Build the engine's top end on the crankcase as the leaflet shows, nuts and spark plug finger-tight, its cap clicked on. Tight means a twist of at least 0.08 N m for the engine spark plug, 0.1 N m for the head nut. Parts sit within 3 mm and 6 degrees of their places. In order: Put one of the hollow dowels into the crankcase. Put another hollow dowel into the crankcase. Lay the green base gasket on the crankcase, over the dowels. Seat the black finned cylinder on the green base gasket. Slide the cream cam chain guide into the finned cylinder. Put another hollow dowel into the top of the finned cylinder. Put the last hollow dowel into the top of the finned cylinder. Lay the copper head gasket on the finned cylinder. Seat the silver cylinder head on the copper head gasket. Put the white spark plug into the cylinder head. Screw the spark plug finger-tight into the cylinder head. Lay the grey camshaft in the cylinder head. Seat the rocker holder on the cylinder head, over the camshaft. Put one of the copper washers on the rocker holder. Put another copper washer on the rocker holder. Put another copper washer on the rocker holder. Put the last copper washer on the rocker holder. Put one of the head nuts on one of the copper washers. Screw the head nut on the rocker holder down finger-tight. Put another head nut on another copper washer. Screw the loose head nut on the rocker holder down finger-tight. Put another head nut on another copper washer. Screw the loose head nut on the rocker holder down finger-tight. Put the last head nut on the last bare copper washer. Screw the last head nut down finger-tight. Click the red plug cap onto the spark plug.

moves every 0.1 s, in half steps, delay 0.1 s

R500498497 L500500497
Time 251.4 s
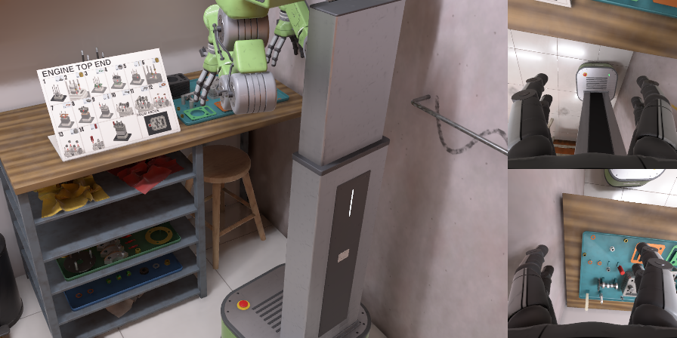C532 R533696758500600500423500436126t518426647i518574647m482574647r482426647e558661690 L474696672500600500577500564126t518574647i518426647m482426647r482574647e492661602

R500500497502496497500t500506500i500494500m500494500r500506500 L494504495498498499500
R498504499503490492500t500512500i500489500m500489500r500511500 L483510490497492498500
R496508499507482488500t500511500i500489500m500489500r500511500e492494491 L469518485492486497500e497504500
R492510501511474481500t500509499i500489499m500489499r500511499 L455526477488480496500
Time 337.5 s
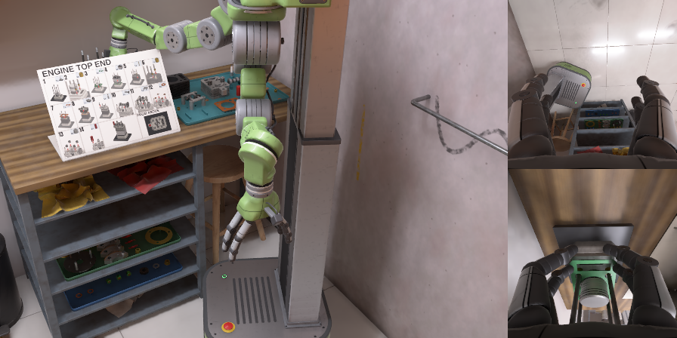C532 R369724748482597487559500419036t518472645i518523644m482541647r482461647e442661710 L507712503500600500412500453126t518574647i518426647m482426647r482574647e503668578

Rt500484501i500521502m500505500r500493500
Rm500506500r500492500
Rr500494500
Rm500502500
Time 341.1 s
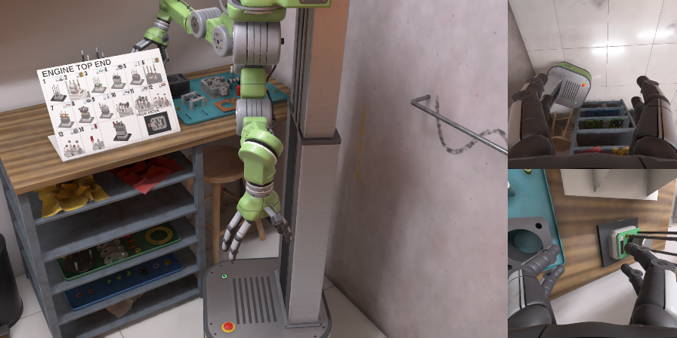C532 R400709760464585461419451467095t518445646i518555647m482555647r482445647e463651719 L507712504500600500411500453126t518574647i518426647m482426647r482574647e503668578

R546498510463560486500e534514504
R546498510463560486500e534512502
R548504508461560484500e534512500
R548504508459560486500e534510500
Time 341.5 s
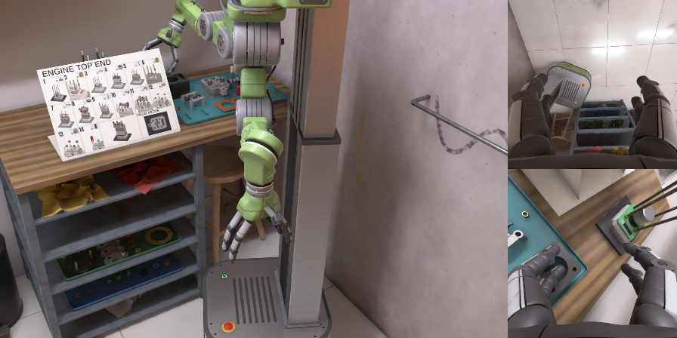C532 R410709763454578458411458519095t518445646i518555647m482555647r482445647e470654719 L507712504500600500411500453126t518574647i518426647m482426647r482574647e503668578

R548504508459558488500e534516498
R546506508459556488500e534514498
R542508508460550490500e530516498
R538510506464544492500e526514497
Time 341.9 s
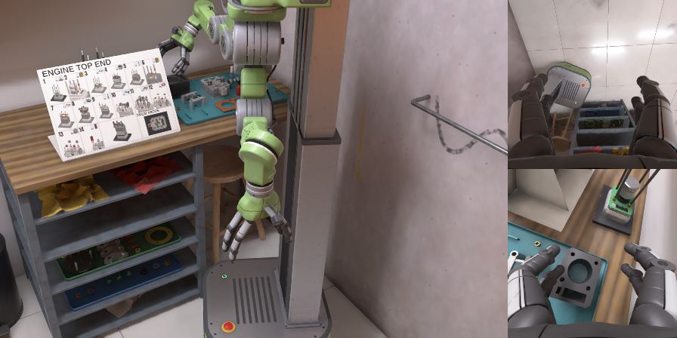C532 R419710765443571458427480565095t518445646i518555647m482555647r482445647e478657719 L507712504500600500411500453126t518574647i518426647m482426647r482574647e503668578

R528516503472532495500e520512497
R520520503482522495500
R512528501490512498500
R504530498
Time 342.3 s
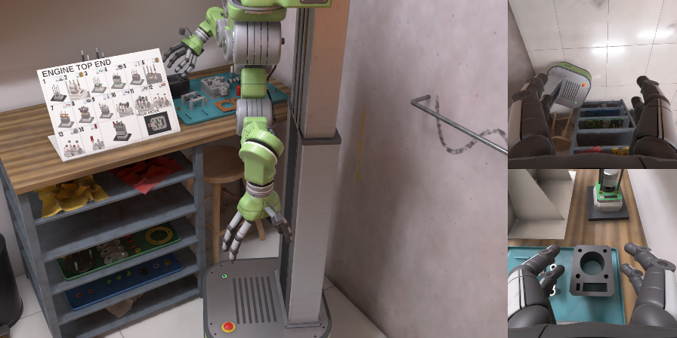C532 R425713767436565459445499584095t518445646i518555647m482555647r482445647e482660718 L507712504500600500412500453126t518574647i518426647m482426647r482574647e503668578

R500524498
R500516498
hold
hold
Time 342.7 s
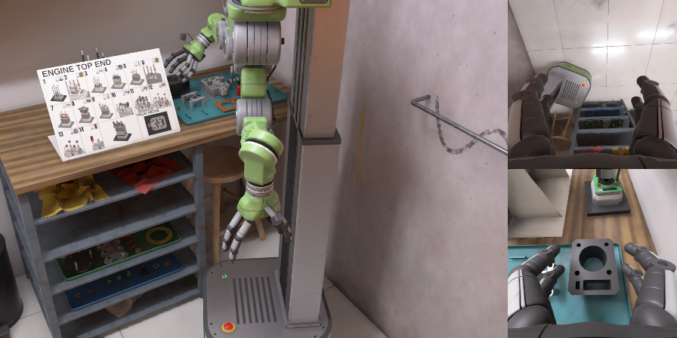C532 R425719767435564459447501585095t518445646i518555647m482555647r482445647e482662719 L507712504500600500412500453126t518574647i518426647m482426647r482574647e503668578

hold
hold
hold
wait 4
R498512498
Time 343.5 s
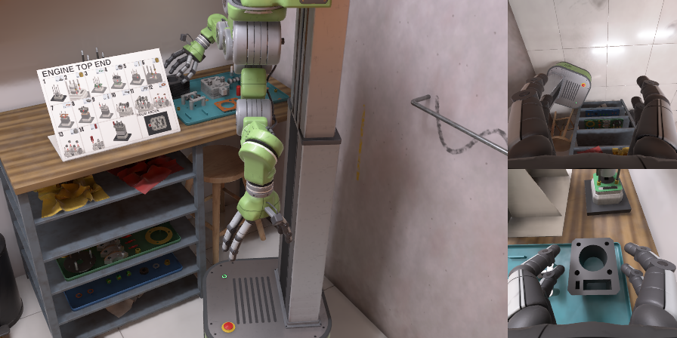C532 R425719767435564459447500585095t518445646i518555647m482555647r482445647e482662719 L507712504500600500412500453126t518574647i518426647m482426647r482574647e503668578

R498524500
R498532500
R498534500e498504506
R500534498
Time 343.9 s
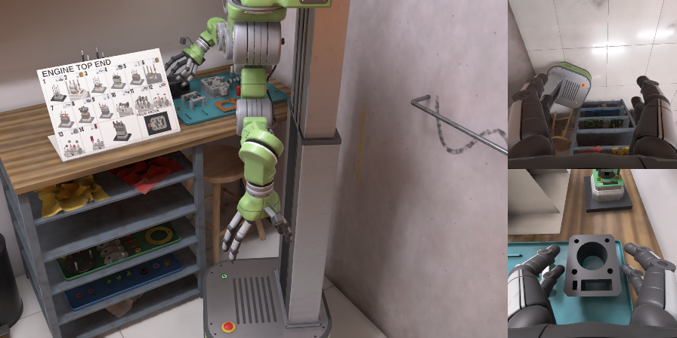C532 R425723767435564459447500585095t518445646i518555647m482555647r482445647e482663720 L507712504500600500412500453126t518574647i518426647m482426647r482574647e503668578

R500528498
R502520498
R502512498
hold
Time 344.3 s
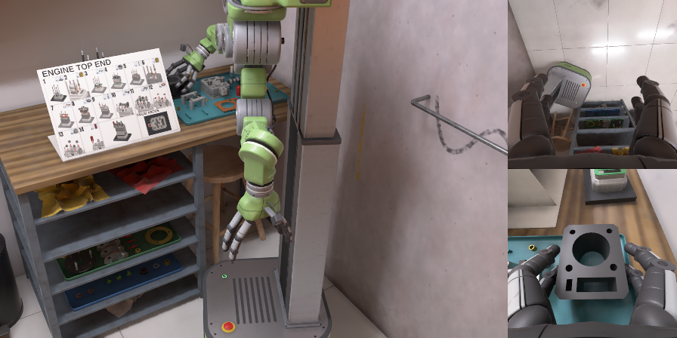C532 R425730767435564459447501585095t518445646i518555647m482555647r482445647e482664722 L507712504500600500412500453126t518574647i518426647m482426647r482574647e503668578

R500500498
hold
hold
Rt500509500i500495500m500496500r500504500
hold
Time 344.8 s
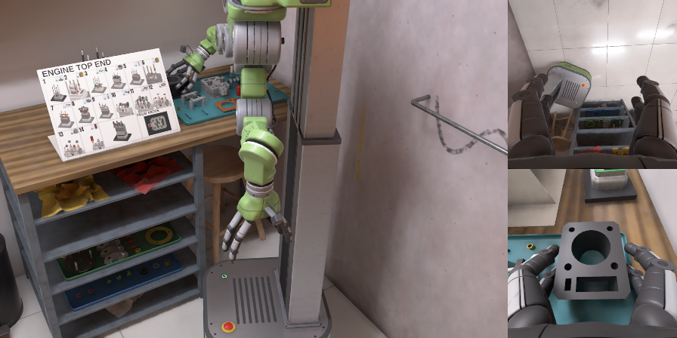C532 R425731767435564459447500585095t518445646i518555647m482555647r482445647e482665721 L507712504500600500412500453126t518574647i518426647m482426647r482574647e503668578

Ri500495500m500496500r500505500
Rt500496500i500495500m500495500r500505500
Ri500495500r500505500
Ri500495500m500495500r500505500
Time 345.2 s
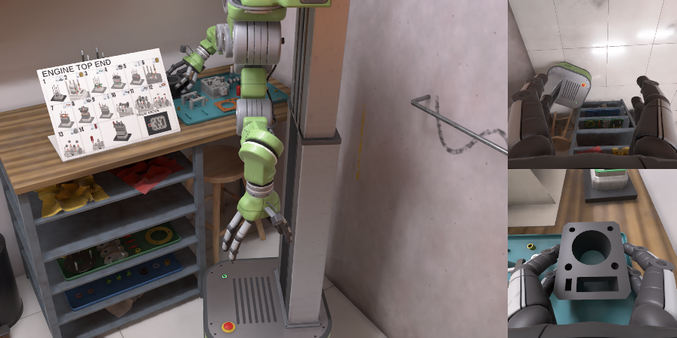C532 R425731767435564459447500585083t518451647i518550647m482551647r482450647e482665721 L507712504500600500412500453126t518574647i518426647m482426647r482574647e503668578

Ri500495500m500495500r500500499
Ri500499500m500495500r500499500
Rt500505500i500495500r500505500
Rt500516499i500480498m500481498r500521499
Rt500528497i500464493m500465493r500538494
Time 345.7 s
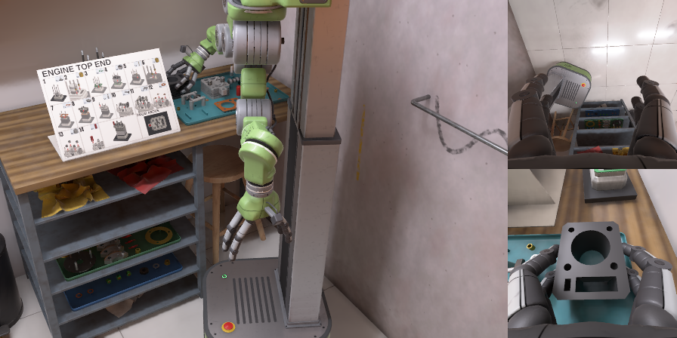C532 R425731767435564459447500585081t518449647i518546647m482546647r482451646e482665721 L507712504500600500412500453126t518574647i518426647m482426647r482574647e503668578

Rt500534494i500452486m500453486r500550487
Rm500453486
Rr500548487
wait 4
R502490498
R500480498
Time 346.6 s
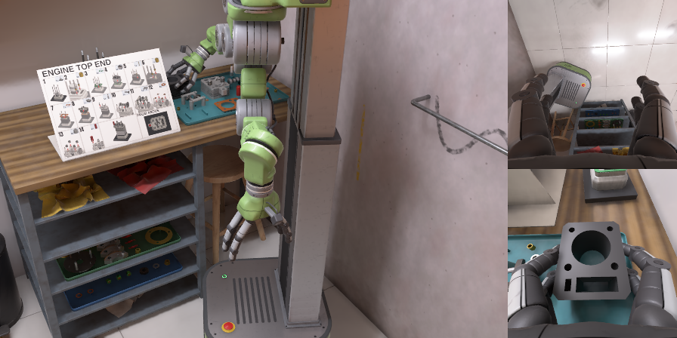C532 R425731767435564459447501585075t518453646i518545646m482545646r482454647e482665721 L507712504500600500412500453126t518574647i518426647m482426647r482574647e503668578

R498460500
R492442500e499490490
R476426495502498500500e491492490
R456420490
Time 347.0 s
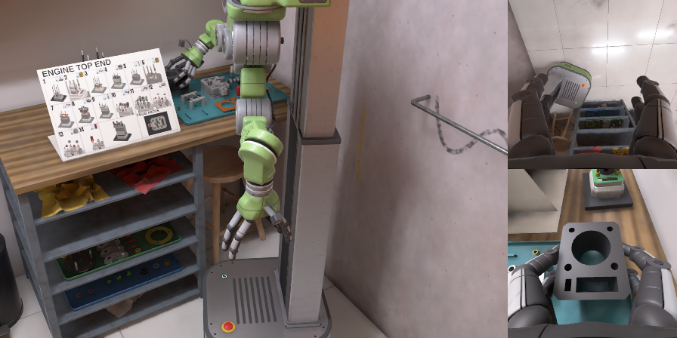C532 R423723766435565459447501585075t518453646i518544646m482545646r482453647e482664719 L507711504500600500411500453126t518574647i518426647m482426647r482574647e503668578

R434412489502498500500
R421410482
R415404476502498500500
R417402470502498500500
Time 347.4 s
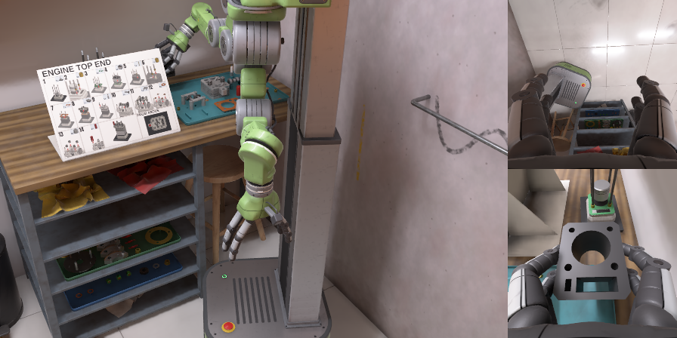C532 R408706764436566459446500584075t518453646i518544646m482545646r482453647e476659717 L507711504500600500412500453126t518574647i518426647m482426647r482574647e503668578

R424400462
R428400456500498502500
R433402447500496502500
R435402441500496504500
